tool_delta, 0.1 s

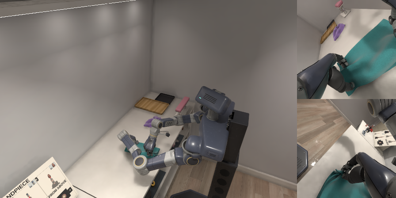R 44 1126 1094, -3 100 10, -43 7 -90, 2, tips 14 35 126, 26 50 126, 7 53 127, -10 43 56, -22 42 51. L -114 1155 1196, -9 99 5, -42 1 -91, 57, tips 15 -10 124, 23 -82 125, 6 -82 125, -10 -41 64, -21 -39 58. Base. Camera 1179, 1 51 86, 100 -2 0

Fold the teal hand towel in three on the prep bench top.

R501501505500500500498t502517495i496491497m499491495r500500500l501500501 L500501502500500500498t500500500i500501500m500501500r500500500l500500500 B500500500
